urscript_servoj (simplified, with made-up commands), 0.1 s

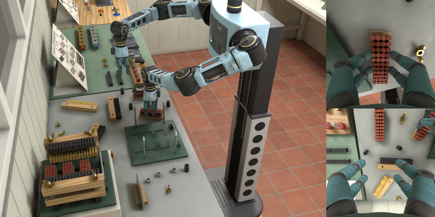R joints 70 51 -74 91 -103 90 128, 514 -270 201, 0 0 -100, 0 100 0, 58, tips 19 -37 131, 19 37 131, -19 36 131, -19 -37 131. L joints 62 -5 -99 64 -113 73 -38, 411 -89 39, 0 0 -100, -38 -92 0, 32, tips 19 24 131, 19 -24 131, -19 -24 131, -19 24 131. Torso joints 861. Base. Camera 698 1339 1115, -19 -78 -59, -97 25 -1
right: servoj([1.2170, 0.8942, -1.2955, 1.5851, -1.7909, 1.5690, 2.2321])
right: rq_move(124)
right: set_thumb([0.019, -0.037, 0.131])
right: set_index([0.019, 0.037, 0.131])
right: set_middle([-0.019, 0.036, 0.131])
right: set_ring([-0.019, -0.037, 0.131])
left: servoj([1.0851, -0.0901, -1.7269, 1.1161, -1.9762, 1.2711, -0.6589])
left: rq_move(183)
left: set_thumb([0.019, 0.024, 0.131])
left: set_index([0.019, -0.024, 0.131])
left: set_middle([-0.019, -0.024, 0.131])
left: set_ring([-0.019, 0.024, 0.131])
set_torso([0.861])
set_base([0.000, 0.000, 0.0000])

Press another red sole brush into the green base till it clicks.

right: rq_move(123)
right: set_thumb([0.019, -0.038, 0.131])
right: set_middle([-0.019, 0.037, 0.131])
left: rq_move(224)
left: set_thumb([0.019, 0.000, 0.122])
left: set_index([0.019, 0.010, 0.115])
left: set_middle([-0.019, 0.010, 0.115])
left: set_ring([-0.019, -0.011, 0.115])
